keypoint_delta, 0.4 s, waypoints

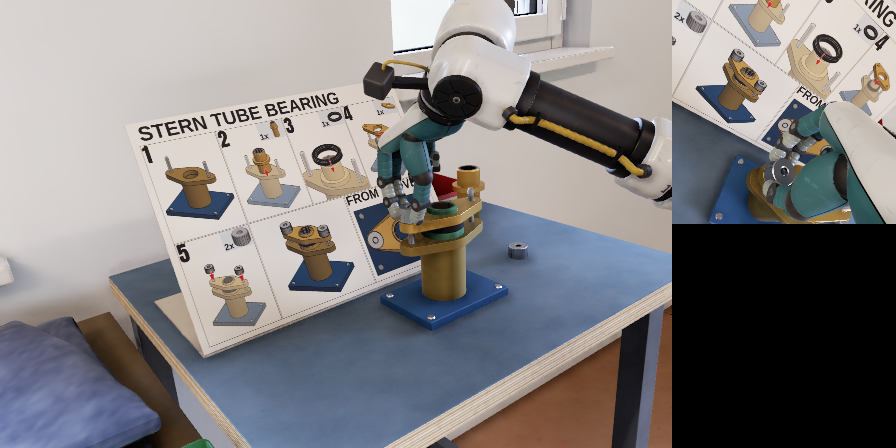R 68 241 687, 0 100 -1, -48 1 88, 18, tips 17 29 125, 24 61 126, 6 64 125, -10 40 64, -21 39 58. Base. Camera 383, -3 34 94, 100 9 0

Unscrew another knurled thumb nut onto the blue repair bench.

R500498502495500518505500482t505550469i496475487m499475486r500500496l501501496 B500500500
